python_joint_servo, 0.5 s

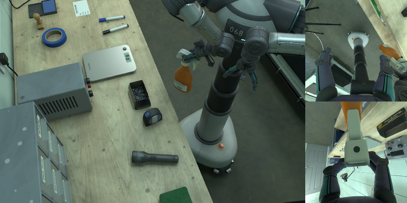R joints 122 6 52 131 117 89 -72, 188 -154 1078, -8 -72 -69, 99 -10 0, 17, tips 0 -14 95, 8 15 96, -8 14 96. L joints 122 28 74 115 116 79 -10, 274 62 1145, 0 0 -100, 0 -100 0, 83, tips 0 50 96, 8 -49 97, -8 -49 97. Torso joints 452. Camera 878 72 1839, -49 -27 -83, -47 88 -1
right.servo_j([2.136, 0.105, 0.914, 2.283, 2.035, 1.547, -1.253])
right.gripper.move(0.017)
right.move_thumb(0.000, -0.014, 0.095)
right.move_index(0.008, 0.015, 0.096)
right.move_middle(-0.008, 0.014, 0.096)
left.servo_j([2.132, 0.488, 1.297, 2.000, 2.026, 1.384, -0.170])
left.gripper.move(0.083)
left.move_thumb(0.000, 0.050, 0.096)
left.move_index(0.008, -0.049, 0.097)
left.move_middle(-0.008, -0.049, 0.097)
torso.move(0.452)

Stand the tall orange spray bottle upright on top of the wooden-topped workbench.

right.servo_j([2.458, 0.304, 0.841, 2.095, 2.062, 1.734, -1.793])
right.gripper.move(0.003)
right.move_thumb(0.000, 0.018, 0.071)
right.move_index(0.008, -0.017, 0.075)
right.move_middle(-0.008, -0.017, 0.076)
left.servo_j([2.133, 0.488, 1.298, 2.000, 2.028, 1.386, -0.170])
